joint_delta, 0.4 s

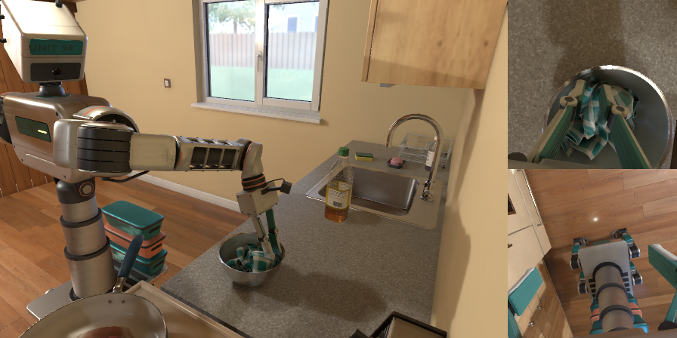R joints 123 9 -101 98 -87 97 -125, 419 18 1143, 0 0 -100, 0 -100 0, 144. L joints 112 50 82 117 77 88 -113, -61 779 1001, 3 34 -94, 100 -9 0, 22. Torso joints 330. Camera 565 1110 1499, -79 -50 -35, -54 84 1

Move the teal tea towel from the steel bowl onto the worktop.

R500500500500500500500501 L499501504499503497501478
